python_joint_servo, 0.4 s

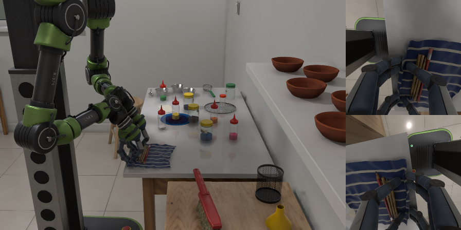R joints -63 -30 124 -38 -77 -111, 238 -58 16, 1 0 -100, -100 5 -1, 10, tips 0 -14 144, 12 13 146, -12 14 146. L joints -61 -30 124 -35 -73 -117, 242 52 16, 0 0 -100, 100 -5 0, 11, tips 0 15 144, 12 -14 146, -12 -14 146. Torso joints 618. Base. Camera 507 -1347 728, -7 93 -37, 100 7 -1
right.servo_j([-1.100, -0.529, 2.157, -0.655, -1.344, -1.936])
right.gripper.move(0.010)
right.move_thumb(0.000, -0.014, 0.144)
right.move_index(0.012, 0.013, 0.146)
right.move_middle(-0.012, 0.014, 0.146)
left.servo_j([-1.064, -0.525, 2.156, -0.609, -1.273, -2.049])
left.gripper.move(0.011)
left.move_thumb(0.000, 0.015, 0.144)
left.move_index(0.012, -0.014, 0.146)
left.move_middle(-0.012, -0.014, 0.146)
torso.move(0.618)
base.move(0.000, 0.000, 0.000)

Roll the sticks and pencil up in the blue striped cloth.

right.servo_j([-1.099, -0.530, 2.151, -0.653, -1.341, -1.936])
right.gripper.move(0.004)
right.move_thumb(0.000, -0.011, 0.144)
right.move_index(0.012, 0.009, 0.145)
right.move_middle(-0.012, 0.010, 0.145)
left.servo_j([-1.062, -0.524, 2.149, -0.609, -1.268, -2.048])
left.gripper.move(0.000)
left.move_thumb(0.000, 0.007, 0.142)
left.move_index(0.012, -0.006, 0.143)
left.move_middle(-0.012, -0.006, 0.143)
